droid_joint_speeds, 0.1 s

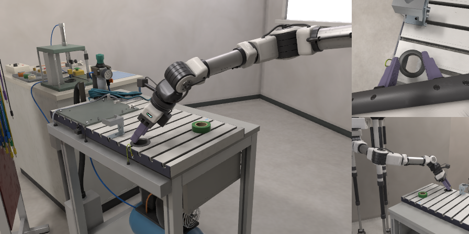R joints -36 82 -98 83 -129 59 60, 409 686 817, 20 56 -80, 94 -33 0, 46. Torso joints 634. Camera -428 572 1172, 94 0 -34, -1 -100 -3

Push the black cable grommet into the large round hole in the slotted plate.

[-0.01, -0.04, -0.02, -0.03, -0.04, -0.03, 0.01, 0.58, 0.000]
